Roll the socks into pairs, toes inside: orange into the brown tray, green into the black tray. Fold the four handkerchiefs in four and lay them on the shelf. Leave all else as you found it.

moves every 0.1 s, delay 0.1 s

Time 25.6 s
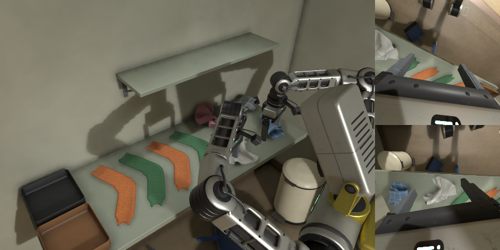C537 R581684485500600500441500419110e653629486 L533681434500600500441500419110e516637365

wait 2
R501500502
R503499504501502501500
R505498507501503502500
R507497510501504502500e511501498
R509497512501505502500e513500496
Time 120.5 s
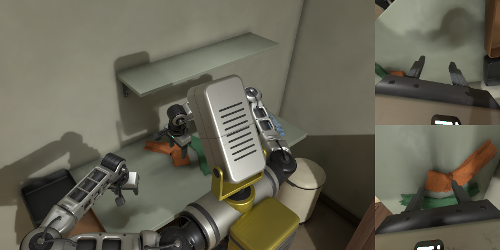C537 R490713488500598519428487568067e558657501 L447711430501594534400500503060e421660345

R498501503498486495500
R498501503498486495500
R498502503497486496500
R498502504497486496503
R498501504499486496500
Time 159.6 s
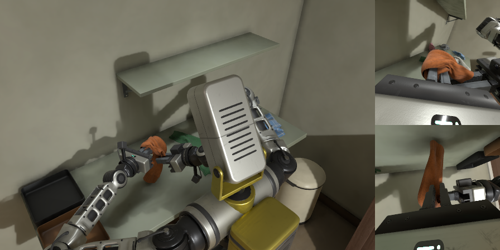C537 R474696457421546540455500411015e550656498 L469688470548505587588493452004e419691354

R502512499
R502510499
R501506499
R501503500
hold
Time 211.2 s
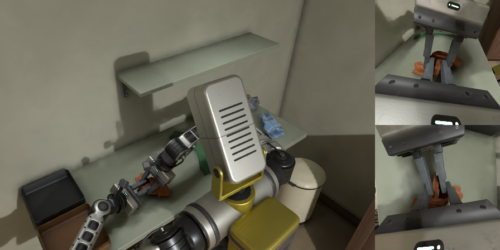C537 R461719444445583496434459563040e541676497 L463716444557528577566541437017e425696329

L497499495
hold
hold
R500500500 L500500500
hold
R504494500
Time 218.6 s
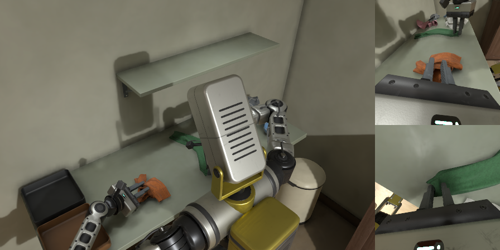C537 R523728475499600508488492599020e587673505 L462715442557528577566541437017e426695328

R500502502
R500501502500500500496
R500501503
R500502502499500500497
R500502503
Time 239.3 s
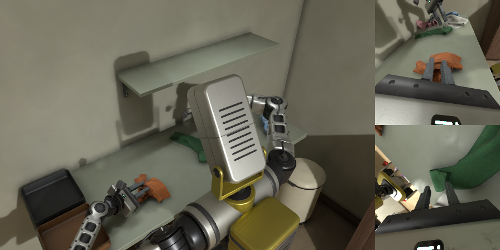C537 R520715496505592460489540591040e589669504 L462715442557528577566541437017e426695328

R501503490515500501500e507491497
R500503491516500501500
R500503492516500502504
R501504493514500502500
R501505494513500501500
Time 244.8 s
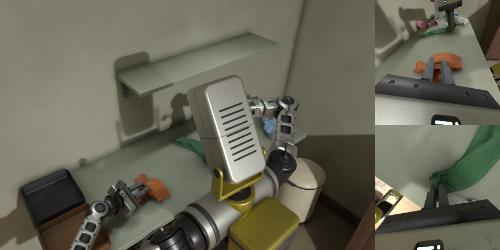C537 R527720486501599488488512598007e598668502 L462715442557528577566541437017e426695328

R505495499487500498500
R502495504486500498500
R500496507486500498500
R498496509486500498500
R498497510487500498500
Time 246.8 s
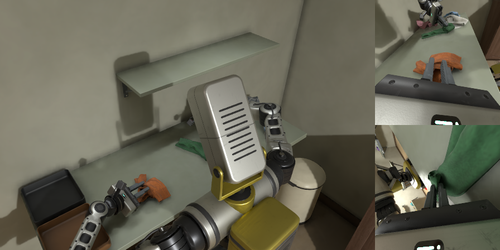C537 R526723498510563423492578563007e583678505 L462715442557528577566541437017e426695328

hold
R500500501500498500500
R500501503499496500500
R499501504499493500500
R499501504499491500500
R499501504498491499500
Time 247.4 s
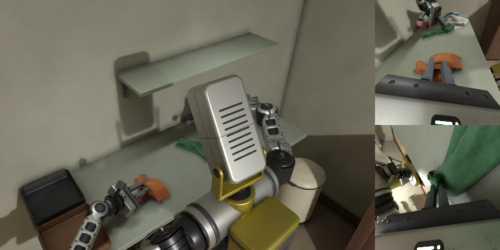C537 R526723500519562424485579560007e578678506 L462715442557528577566541437017e426695328

R499501505498492499500e481492500 Le500500499
R499501504499493500500e483486500
R499500503500495500505e489489499
R500499501500497500500e495493499
R500498500500499500505
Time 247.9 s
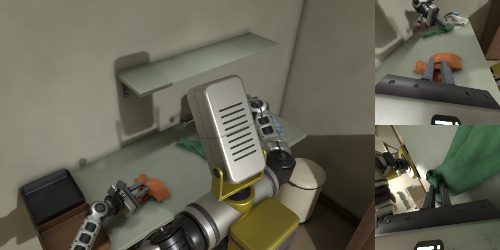C537 R526723501526560425480580557012e571674505 L462715442557528577566541437017e426695328

R500498498
R501498498500500500505
R501497498
hold
hold
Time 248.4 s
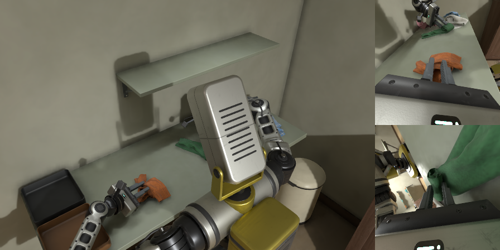C537 R526722500527560425480580557022e572673505 L462715442557528577566541437017e426695328

R500499500
R499497503e497494499
R498495506500500500503e491489499
R497494508e489488498
R497494508500500500503e489487497
R498494507e487485497
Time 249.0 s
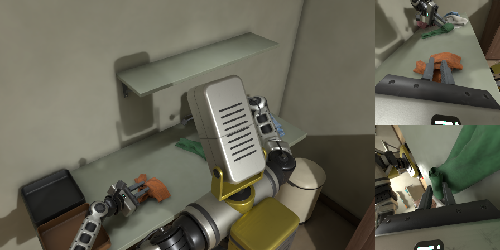C537 R525720503526560425480580557027e567668505 L462715442557528577566541437017e426695328

R498494507e484485497
R497494508e483485495
R497494508e483486494
Re489491496
R500499501
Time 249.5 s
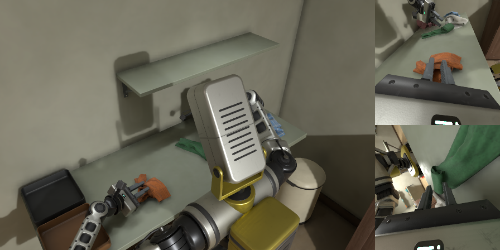C537 R524716507526560425480580557027e560661502 L462715442557528577566541437017e426695328

hold
hold
hold
R501499499503501501503
R502498498507502502504e517491501
R502496497510504502500
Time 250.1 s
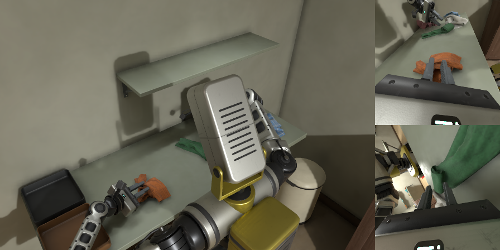C537 R524716506525564428480576561031e563659502 L462715442557528577566541437017e426695328

R502495496513505503500e530486499
R502495495514505504500e535490499
R502496495514505504503e535492497
R502497494514506504500e531494497
R502499494514505504503e530497496
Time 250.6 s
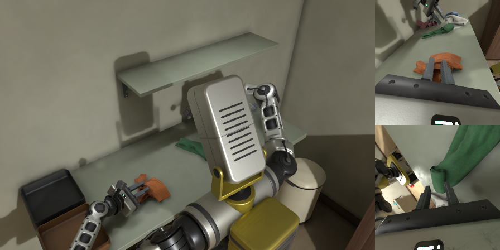C537 R525714504513583445482556581034e581653501 L462715442557528577566541437017e426695328

R503501494515503503500e526501497
R503501493515501503500e523503497
R503501492515500503500e521504497
R503502492515500503505e518504497
R502501492515500503500e515501496
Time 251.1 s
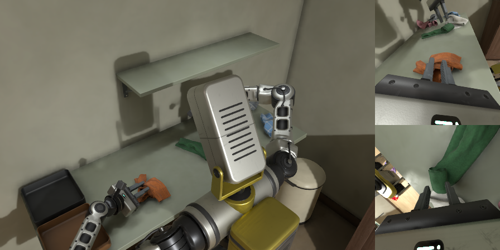C537 R527714500506595468482532593042e594654500 L462715442557528577566541437017e426695328

R502501492515500503500
R502501492515500502500
R502502492515500502503
R501504493514500503500
R501507494513500503500
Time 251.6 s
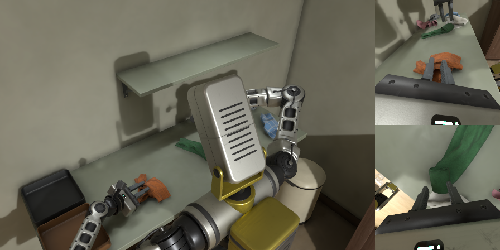C537 R528715496501600498480503598045e600653497 L462715442557528577566541437017e426695328

R502510495513500502500
R501512496513500502500
R500512498509500501500e498506503
R500512499505500501500
R500513499503500501500
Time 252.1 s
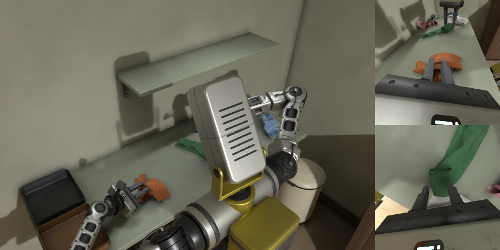C537 R528721494497598519481481596045e600655498 L462715442557528577566541437017e426695328

R500513499502500500500
R500511500501500500500
R500508500501500500500
R501504500
hold
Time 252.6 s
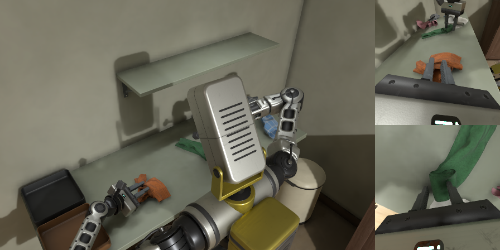C537 R528727494496597522481477596045e598656499 L462715442557528577566541437017e426695328

R500501500
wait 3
R500501500
hold
R500502500
hold
R500501500500500500494
R500501501
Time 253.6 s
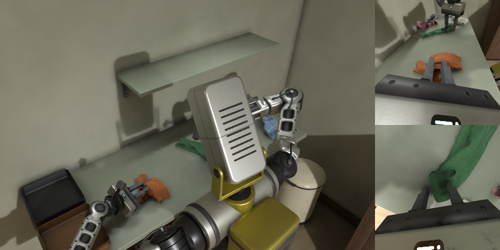C537 R528727494496597522481477596045e598656499 L462715442557528577566541437017e426695328

R500501501499500500494
R500501502
R500501502499500500494
R500502502
R500502502500500500494
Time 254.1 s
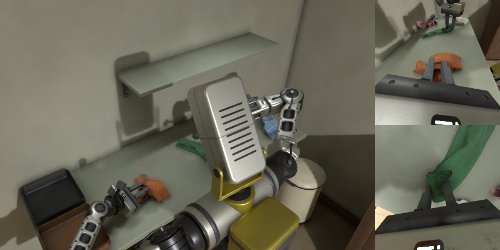C537 R528727495496597522481477596028e599657499 L462715442557528577566541437017e426695328

R500502503
R500502502499500500494
R500502503
R500502503499500499493
R500502503
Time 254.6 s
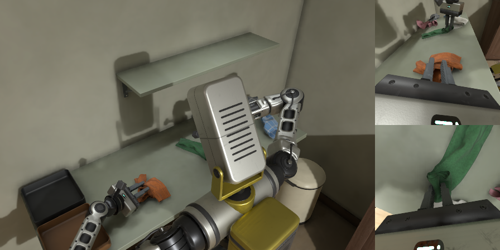C537 R528727496496597522481478596012e599657499 L462715442557528577566541437017e426695328

R500502503500500500495
R500502503
R500502503
R500502504
R500502504
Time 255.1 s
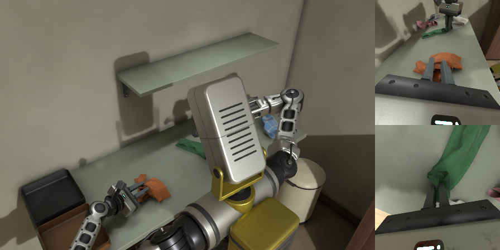C537 R527726497495597522481477596008e599657499 L462715442557528577566541437017e426695328

hold
hold
hold
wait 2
R500498499498500499500
R500495497496500499500
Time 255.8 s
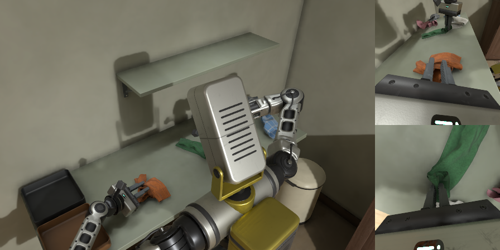C537 R527726498496598521481479596008e599657499 L462715442557528577566541437017e426695328

R499491494494500499500
R499488491493500499500
R499488489492499498500
R499490488493499498500
R499492486493499499500
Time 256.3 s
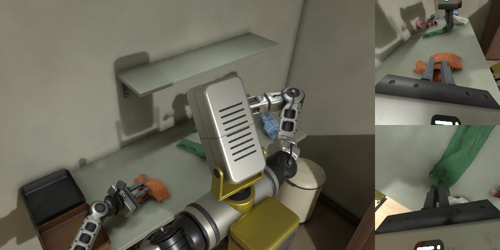C537 R527720492499600508480492598008e598655498 L462715442557528577566541437017e426695328

R499493484493498499500
R499494483494498499500
R500495483494499499500
R502496483493498498500
R503497483493497498500
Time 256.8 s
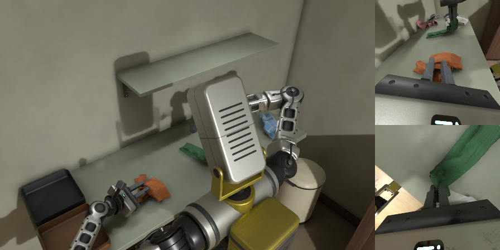C537 R527717482502600495476506597008e597654498 L462715442557528577566541437017e426695328

R504498483492497498500
R504498483492498498500
R503499486494498499500e500497499
R503499490496498499500e500497499
R502499495497499499500
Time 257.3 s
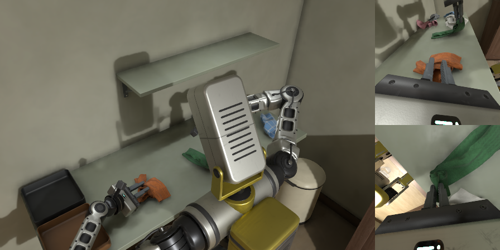C537 R529716475505599485472516595008e597654498 L462715442557528577566541437017e426695328

hold
hold
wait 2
R499500502498498499500
R497499503495496498500
R495498503492494498500
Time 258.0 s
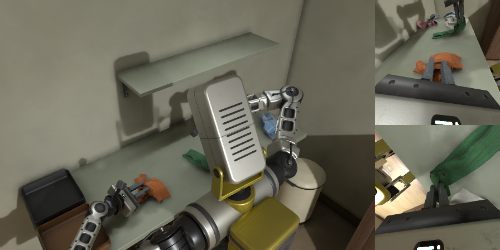C537 R529716475508598480470522593008e595654499 L462715442557528577566541437017e426695328

R495498504490492497500
R495498504490491496500
R494498504490492496500
R494499505490492495500
R495500505490491495500
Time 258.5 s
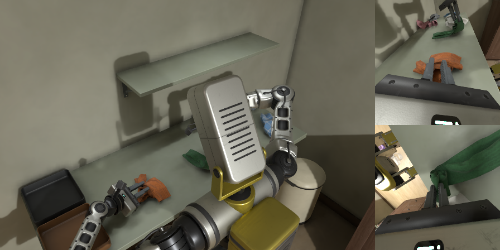C537 R526715478519591464459541581008e587656501 L462715442557528577566541437017e426695328

R494501505490491495500
R494501505490492494500
R494503505490492494500
R495504506491492494500
R495504506491492494500
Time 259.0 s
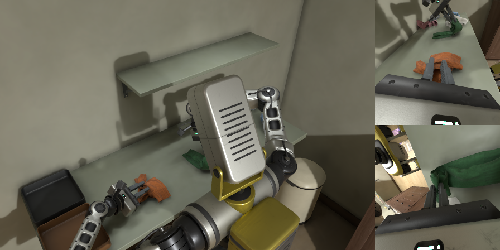C537 R523716481536580452453560564008e574659503 L462715442557528577566541437017e426695328

R494505506492492494500
R494506505493493494500e475506499
R495506505494495494500
R495507506494495494500
R495508506494495495500
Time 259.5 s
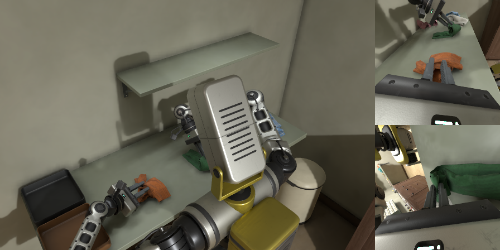C537 R519719484551567447454574549008e560664503 L462715442557528577566541437017e426695328

R495507504495496496500
R496505503497497497500
hold
R500501500
hold
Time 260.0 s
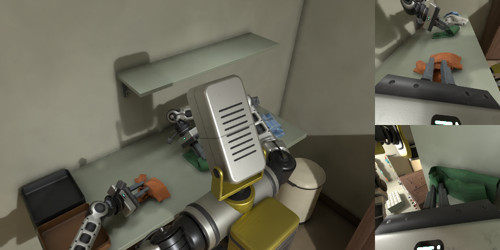C537 R518721485557562446455578543008e555667502 L462715442557528577566541437017e426695328

hold
R498500501
R497500501499500499500
R496501502e492500498
R494501502499500499500e490496496
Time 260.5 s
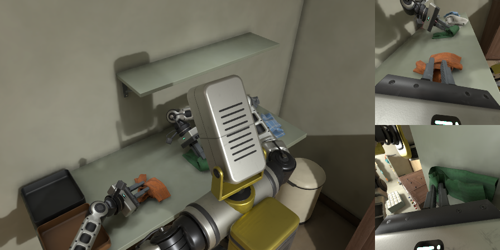C537 R517721486557561445456579542008e553667501 L462715442557528577566541437017e426695328

R494501502e490496496
R497501501499500499506e494498497
R499499500
R501497499500500500509
R501497499
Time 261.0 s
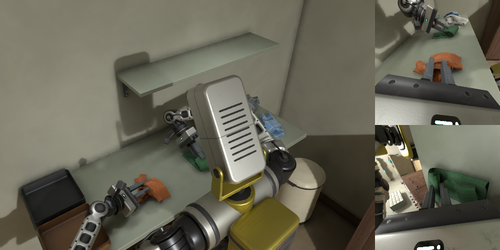C537 R515721486558560445457580541019e550666500 L462715442557528577566541437017e426695328

R501498499500500500505
R501498499
R502498499
R501498499
hold
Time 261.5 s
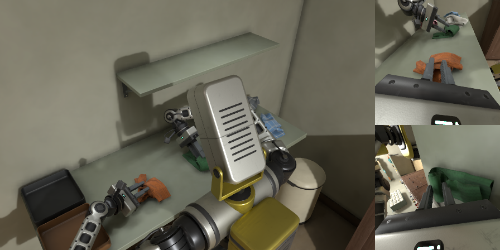C537 R516720486558560445457580541024e551665500 L462715442557528577566541437017e426695328

R497498502e495494497
R495495505500500500503e491491495
R494494506e490488493
R494494505e488488492
R494494505e488489492
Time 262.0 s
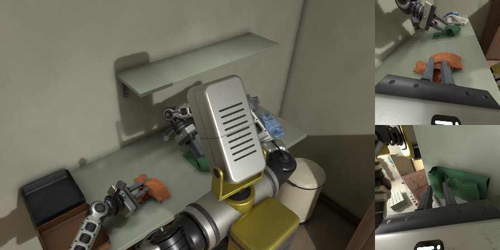C537 R514718487558560444457580541027e546660497 L462715442557528577566541437017e426695328

R495494506500500500503e487488491
R495494506e485487489
R495495505e485489488
R496496504e491495493
Re497499498
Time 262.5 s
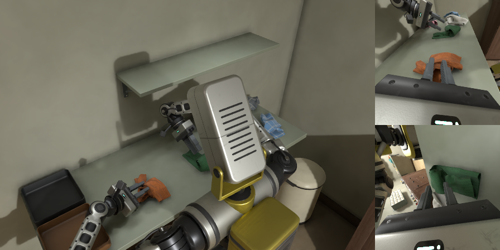C537 R511715491558560444457580541030e539655492 L462715442557528577566541437017e426695328

hold
hold
hold
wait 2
R502499499503502502500
R504497498505503504503e516488504
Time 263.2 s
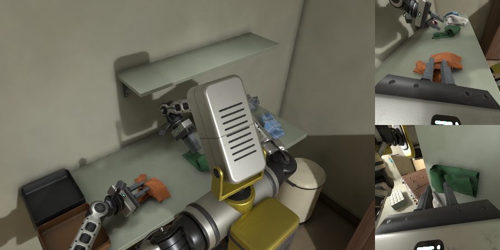C537 R511715490556561445456579543030e541654492 L462715442557528577566541437017e426695328

R505495497507505506500e525486507
R505495496509507508500e532485508
R506495496510507508500e535485506
R506496495511507508504e535489506
R506496494510507508500e536492505
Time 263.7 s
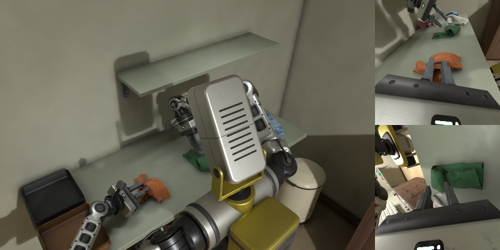C537 R514712488541577451452563561037e557646496 L462715442557527577566541437017e426695328

R506497494510507509503e535495504
R505500494511506509500e532497503
R505501494511504508503e529499502
R505501493512502508500e527502502
R506501493512501508504e525502501
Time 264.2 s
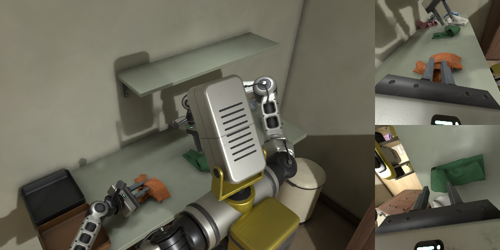C537 R517712485522592467450540577043e575645498 L462715442557528577566541437017e426695328

R506501493512500508500e523498498
R506502492513500508503
R506501492513500508500
R505501493512500508503
R505502494512500508500
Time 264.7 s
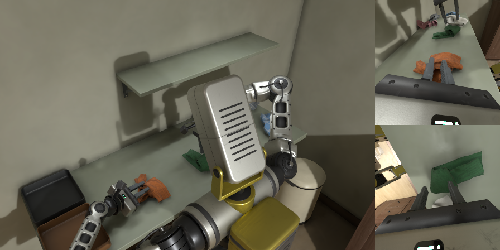C537 R520713480506599490446512583053e587643496 L462715442557528577566541437017e426695328

R505503494512500507500
R504506494512500507500
R503510495512500507500e508506501
R503512496511500507500
R502513498510500506503
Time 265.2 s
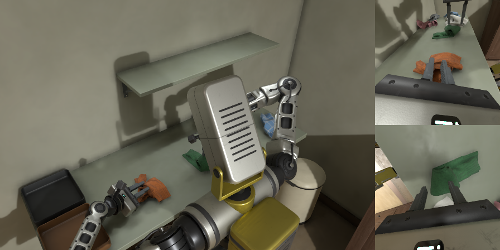C537 R523718478491598515446482582053e592644495 L462715442557528577566541437017e426695328

R500512499506500504500
R500513499503500502500e497509506
R501514499e497514508
R500513500501500501500
R500511500
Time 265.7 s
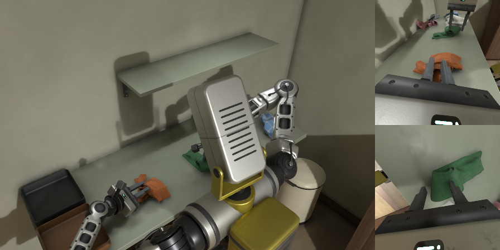C537 R523724477487597520447476581056e591648498 L462715442557528577566541437017e426695328

R500509500
R500505500
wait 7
R500501500
hold
R500501500500500500500
R500501500500500500494
